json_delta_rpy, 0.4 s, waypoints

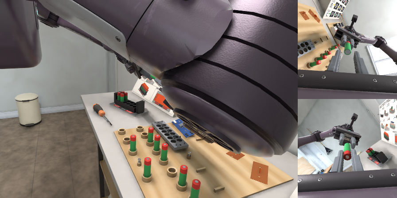R 473 -3 225, 0 99 17, 80 10 -59, 17. L 474 78 240, 0 -98 -18, -50 -15 85, 30. Base. Camera 119 -520 389, 49 81 -34, 86 -50 5

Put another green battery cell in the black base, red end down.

{"right": {"position": {"x": -0.1, "y": 0.2, "z": 0.1}, "rotation": {"roll": 0.0, "pitch": 0.1, "yaw": 0.0}, "grip": 0.00}, "left": {"position": {"x": 4.0, "y": -26.9, "z": -2.4}}, "base": {"forward": 0.0, "left": 0.1, "turn_left": 0.0}}
